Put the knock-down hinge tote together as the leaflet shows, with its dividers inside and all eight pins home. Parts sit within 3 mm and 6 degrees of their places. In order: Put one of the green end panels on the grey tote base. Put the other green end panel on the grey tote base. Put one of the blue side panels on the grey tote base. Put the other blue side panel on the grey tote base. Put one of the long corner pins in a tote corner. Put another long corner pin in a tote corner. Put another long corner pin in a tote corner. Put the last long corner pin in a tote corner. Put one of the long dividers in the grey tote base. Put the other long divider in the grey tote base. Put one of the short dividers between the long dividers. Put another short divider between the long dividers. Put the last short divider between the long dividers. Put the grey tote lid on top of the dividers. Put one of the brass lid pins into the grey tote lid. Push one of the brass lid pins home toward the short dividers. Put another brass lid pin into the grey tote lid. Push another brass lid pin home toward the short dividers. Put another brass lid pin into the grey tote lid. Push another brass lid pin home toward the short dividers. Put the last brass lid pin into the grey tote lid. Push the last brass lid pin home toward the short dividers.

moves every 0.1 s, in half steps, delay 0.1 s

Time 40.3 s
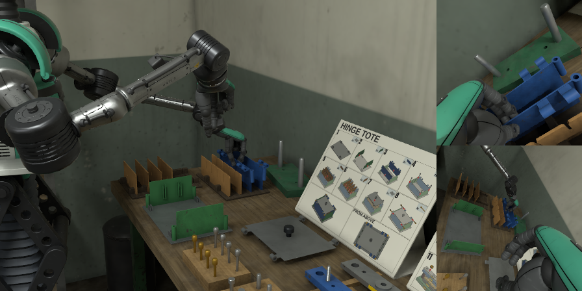C518 R491577528503599512506488599025t515527624i524567625m506567626r490541566l479539559e428558450 L511648670504600502409505459000t515461625i523446626m506446626r490460566l479461559e403582667

Lt502483492i498512495m499511495l501500497
Lr500500497
Li497509496m499509495r500500497l501499497
L498494499m500508496r500500497
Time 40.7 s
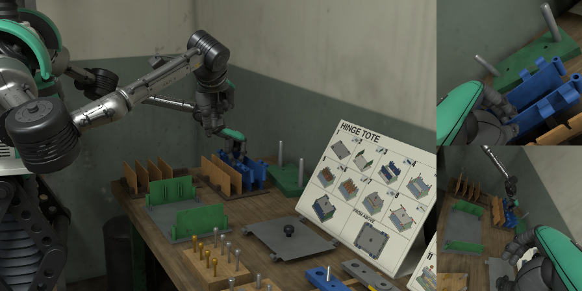C518 R492577528503599512506488599025t515527624i524567625m506567626r490541566l479539559e428558450 L511648670504600502409505459000t515460624i524448625m506448625r490460563l479461557e403582667

L498470501r500500497l500500498
L500440500r500500497l500500498
L499406498
L495394495
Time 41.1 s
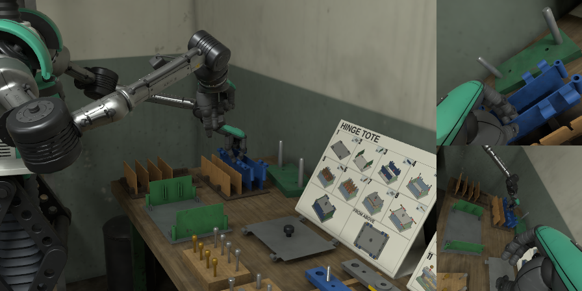C518 R492577528503599512506488599025t515527624i524567625m506567626r490541566l479539559e428558450 L511643670504600502409504459000t515459624i523447625m507447626r491460559l479460554e402580669

L485400481t502484494m498509495r499499498l500499498
L474414465e484476527
L458450441500500500500e477488523
L442482422r500498499l500499499e471502516
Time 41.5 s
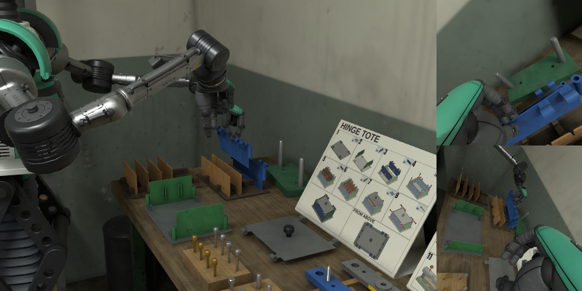C518 R491577528503599512506488599025t515527624i524567625m506567626r490541566l479539559e428558450 L508623666505600502409505459000t515459624i523447625m506447625r490459557l479459552e399575674

L436498413500500500500e472508511
L434498412
L432500412500500500500
L434498412
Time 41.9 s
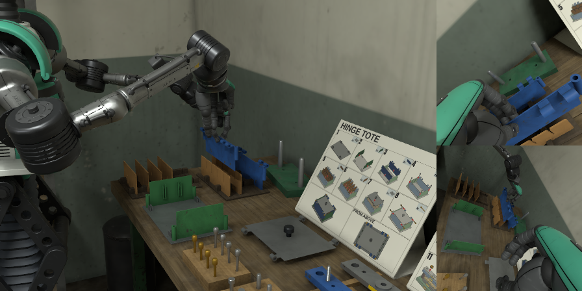C518 R491577528503599512506488599025t515527624i524567625m506567626r490541566l479539559e428558451 L495621649506600503409506459000t515459624i523447625m505447625r490458556l478458551e393576677

L434498412500500500500
L436496411
L434498412500500500500
L436496411e510522481
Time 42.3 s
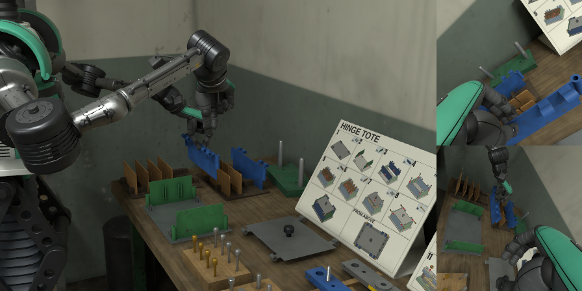C518 R492577528503599512506488599025t515527624i524567625m506567626r490541566l479539559e428558451 L481621631506600503409507459000t515459624i523447625m505447625r490458556l478458551e391580676

L435498409500500500500e514524476
L435498409e518530466
L434500412500500500500e519534460
L434500414e521536455
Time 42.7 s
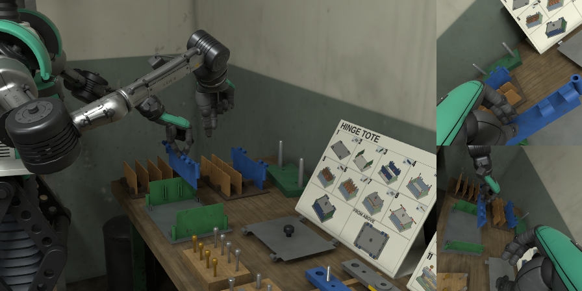C518 R491577528503599512506488599025t515527624i524567625m506567626r490541566l479539559e428558451 L467621612507600504409508459000t515459624i523447625m505448625r490458556l478458551e393586671

L439500417500500500500e522534451
L445502425e520532451
L462512448502500499500
L478520471
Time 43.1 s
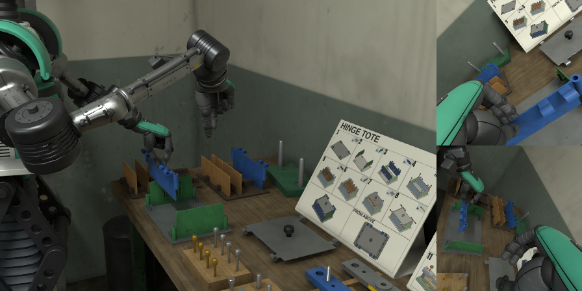C518 R491577528503599512506488599025t515527624i524567625m506567626r490541566l479539559e428558451 L455622595508600504409509459000t515459624i523447625m505448625r490458556l478458551e397593661

L491512488
hold
hold
Lt501484494
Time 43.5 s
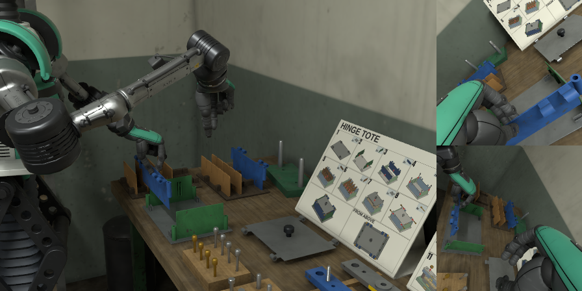C518 R491577528503599512506488599025t515527624i524567625m506567626r490541566l479539559e428558450 L452625591508600505409509459000t515459624i523447625m505448625r490458556l478458551e397595658

L500500500
L500516500498502501500
L501532502497504503500
L501544502
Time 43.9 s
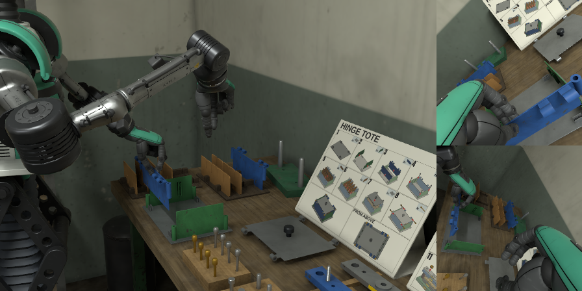C518 R491577528503599512506488599025t515527624i524567625m506567626r490541566l479539559e428558450 L452626591508600504409509459000t515459624i523447625m505448625r490458556l478458551e397595658

L502550501
L502548501
L504540501e492502502
L509526504e499498504
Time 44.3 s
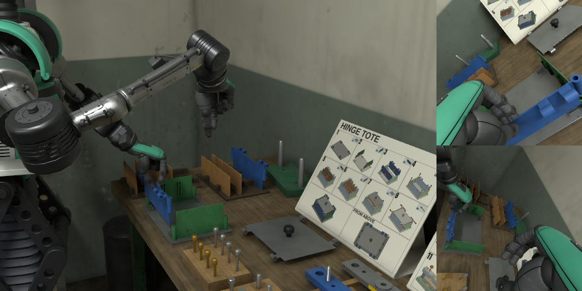C518 R491577528503599512506488599025t515527624i524567625m506567626r490541566l479539559e428558450 L452637591506600503409507460000t515460624i523447625m505448625r490458556l478458551e393597659

L514516507e501496504
L512512507
L507512504
L502516501
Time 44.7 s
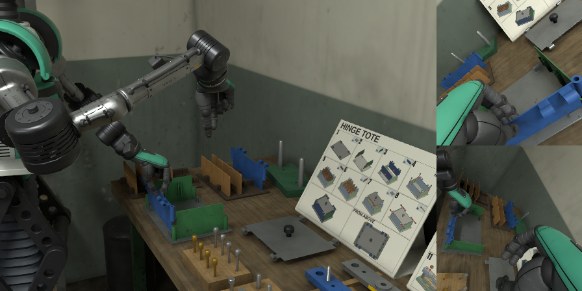C518 R492577528503599512506488599025t515527624i524567625m506567626r490541566l479539559e428558450 L455642592506600503409507460000t515460624i523448625m505448625r490458556l478458551e393597659

L500518500
L500516500
L500514500
L500508500
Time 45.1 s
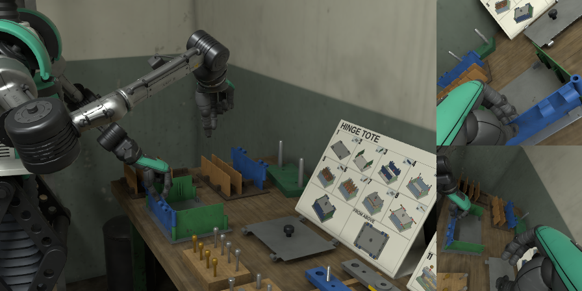C518 R491577528503599512506488599025t515527624i524567625m506567626r490541566l479539559e428558450 L455646592507600503409507460000t515460624i523448625m505448625r490458556l478458551e392597659

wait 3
Lt500492497i499504498m500504498
L500502500t501500500i500499500m500501500
L500500500t500501500m500499500
L500494500t500501500i500498500m500498500
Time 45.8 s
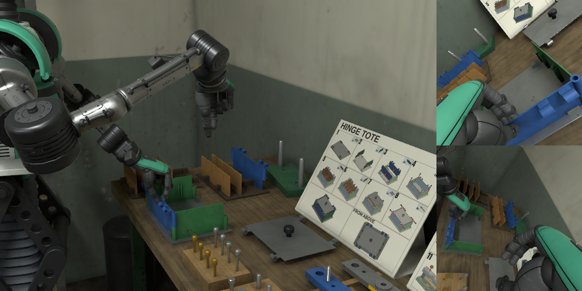C518 R491577528503599512506488599025t515527624i524567625m506567626r490541566l479539559e428558450 L455647592507600503409507460000t514461624i523447625m505448625r490458556l478458551e392598659

L498472501t500501500i500498500m500497500
L501448502t500499500i500501500m500500499
L510430516t500505500i500494500m500494500r500500501l500500501e517478516
L526426535t500511500i500489500m500489500r500500503l500501504
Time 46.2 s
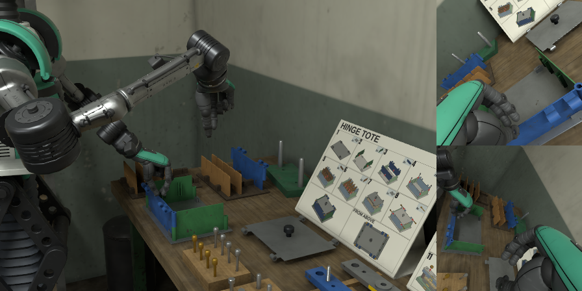C518 R491577528503599512506488599025t515527624i524567625m506567626r490541566l479539559e428558450 L455639592507600503409507460002t514462624i523446625m505446625r490458556l478458551e393597659

L544450557i500488500m500488501r500501503l500501503
L558482574i500492500m501492500r500502507l501502505
L567496582t501503500l500500503
L567498582r500500504l500500503
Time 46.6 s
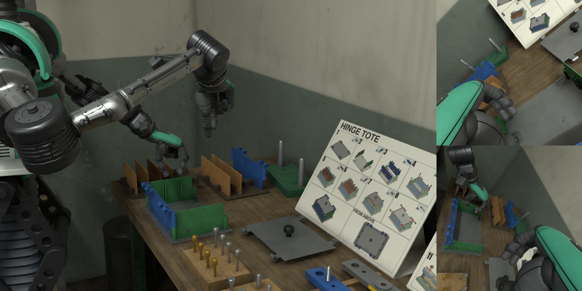C518 R491577528503599512506487599025t515527624i524567625m506567626r490541566l479539559e428558450 L466631605506600503409507460024t514473624i523434625m506433625r490459562l478460556e394590666

L567498582r500500502l500500502e497468530
L565498582r500500502e500468525
L565498582500498500500e501474520
L565498582l501500501e504478514
